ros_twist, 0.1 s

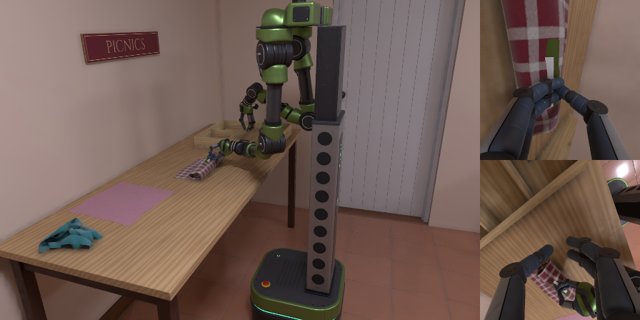R 378 -266 183, 1 0 -100, -88 47 -1, 19, tips 0 -19 146, 12 17 147, -12 18 147. L 523 -53 70, 86 -1 -50, 50 0 86, 0, tips 0 2 144, 12 -2 145, -12 -2 146. Base. Camera -307 1659 726, 33 -88 -34, -94 -34 -3

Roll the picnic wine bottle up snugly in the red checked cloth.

right_twist: {linear: {x: 0.000, y: 0.000, z: 0.000}, angular: {x: 0.00, y: 0.00, z: 0.00}}
right_gripper: {position: 0.019}
right_thumb: {thumb_x: 0.000, thumb_y: 0.000, thumb_z: 0.000}
right_index: {index_x: 0.000, index_y: 0.000, index_z: 0.000}
right_middle: {middle_x: 0.000, middle_y: 0.000, middle_z: 0.000}
left_twist: {linear: {x: 0.050, y: 0.003, z: -0.006}, angular: {x: 0.00, y: 0.00, z: 0.00}}
left_gripper: {position: 0.000}
left_thumb: {thumb_x: 0.000, thumb_y: 0.000, thumb_z: 0.000}
left_index: {index_x: 0.000, index_y: 0.000, index_z: 0.000}
left_middle: {middle_x: 0.000, middle_y: 0.000, middle_z: 0.000}
cmd_vel: {linear: {x: 0.000, y: 0.000}, angular: {z: 0.00}}
